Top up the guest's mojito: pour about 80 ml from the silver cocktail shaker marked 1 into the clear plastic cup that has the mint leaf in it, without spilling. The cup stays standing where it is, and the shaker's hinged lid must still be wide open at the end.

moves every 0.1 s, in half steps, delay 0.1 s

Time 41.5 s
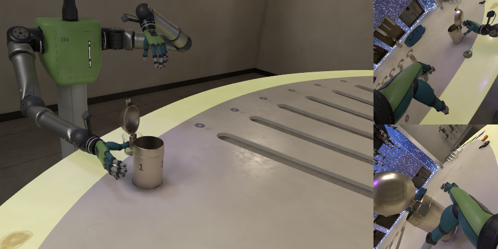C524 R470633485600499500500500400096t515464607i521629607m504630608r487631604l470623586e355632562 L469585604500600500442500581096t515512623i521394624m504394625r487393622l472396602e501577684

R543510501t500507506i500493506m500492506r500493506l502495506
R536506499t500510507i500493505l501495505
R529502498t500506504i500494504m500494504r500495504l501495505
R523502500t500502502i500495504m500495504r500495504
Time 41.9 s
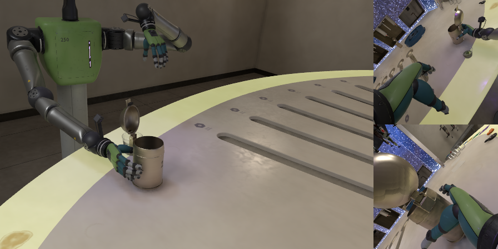C524 R479635485600499500500500400096t515473614i521622614m504622615r487624610l471617593e365621560 L469585604500600500442500581096t515512623i521394624m504394625r487393622l472396602e501577684

R515500499t500499499i500496503
R508498499t500500499r500496503
Rt500503501m500499501
Rt500502501i500498501m500499501r500499501
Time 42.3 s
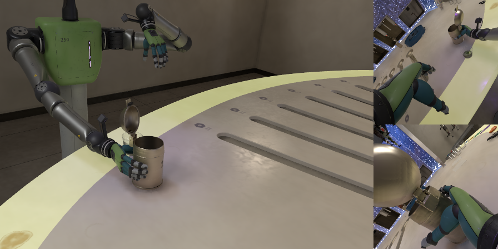C524 R482635485600499500500500400096t515474614i521617617m504618618r487619615l472614595e371614561 L469585604500600500442500581096t515512623i521394624m504394625r487393622l472396602e501577684

Rt501508504i500494503m500496501r500494504l500495504
Rt500502502i500496503m500495503r500495503
Rt500504502i500497502m500495503r500494503l500495504
Rt500502502i500497502m500497503r500494503l500496503
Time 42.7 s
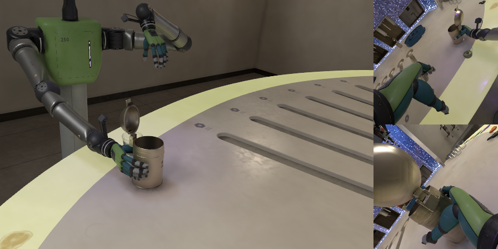C524 R482635485600499500500500400096t515479618i521613620m504614620r487613618l472610598e372614561 L469585604499600500442500581096t515512623i521394624m504394625r487393622l472396602e501577684

Ri500495503m500496503l500493505
Rt500502502m500495503r500496502l500493504
Rt500503502i500496503m500495503r500496501
Rt500505503i500495503m500494502r500496501l500502499
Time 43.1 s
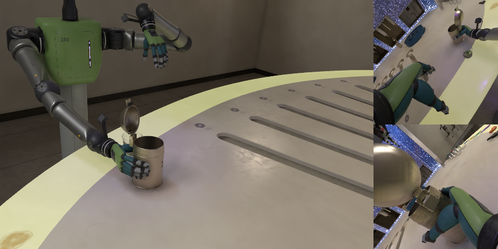C524 R482635485600499500500500400096t515482620i521609623m504609624r488608621l472603603e372614561 L469585604499600500442500581096t515512623i521394624m504394625r487393622l472396602e501577684

Rt500506503i500499501m500494501r500495501l500504498
Rt500506503m500495500r500494500l500504498
Rt500502501m500496500r500495500
Rm500496500r500501500
